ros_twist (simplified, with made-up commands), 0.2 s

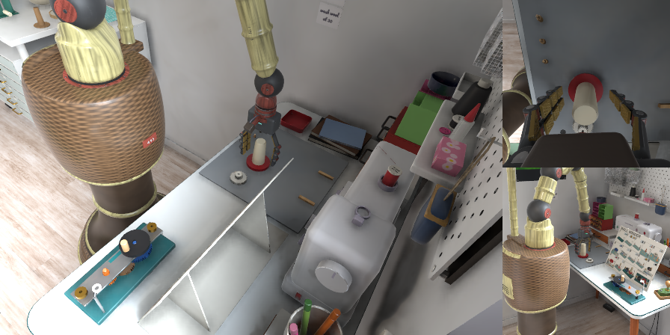R 510 182 801, 0 0 -100, 100 -6 0, 98. Base. Camera 821 -559 1542, -29 64 -71, 87 49 8

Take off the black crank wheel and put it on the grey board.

twist: {linear: {x: -0.023, y: -0.108, z: 0.140}, angular: {x: 0.00, y: 0.00, z: 0.00}}
gripper: {position: 0.090}
cmd_vel: {linear: {x: 0.000, y: 0.000}, angular: {z: 0.00}}
